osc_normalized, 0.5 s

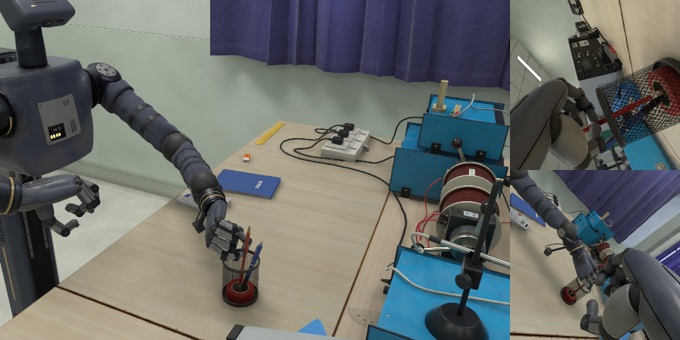R 519 -343 1102, 34 39 -85, 28 83 49, 11, tips 18 28 106, 18 65 108, 7 43 74, -10 40 66, -22 39 60. L 752 -141 979, 96 -9 -28, 8 100 -2, 0, tips 18 -36 106, 19 -54 108, 6 -45 63, -10 -42 57, -22 -41 51. Camera 1075 -887 1539, -35 84 -41, 91 40 4

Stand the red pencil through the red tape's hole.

[0.000, 0.000, 0.000, 0.000, 0.000, 0.000, 0.76, 0.000, 0.000, 0.000, 0.000, 0.000, 0.000, 0.000, 0.000, 0.000, 0.000, 0.000, 0.000, 0.000, 0.000, 0.000, -0.001, -0.001, -0.025, 0.000, 0.000, 0.000, 1.00, -0.003, 0.011, 0.009, -0.002, -0.009, 0.006, 0.000, 0.000, 0.000, -0.002, -0.007, -0.001, 0.000, 0.000, 0.000]
